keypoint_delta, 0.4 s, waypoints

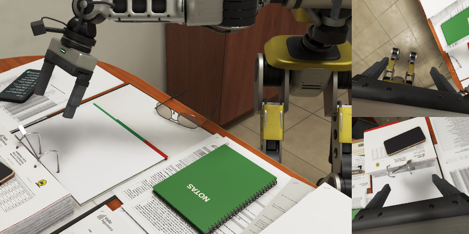R -256 457 719, -41 83 -38, -68 0 73, 110. L 372 282 762, 0 100 0, -100 0 7, 110. Camera 1337, 0 57 82, 100 0 0

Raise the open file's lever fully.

R498506491492496496497497501 L500500500
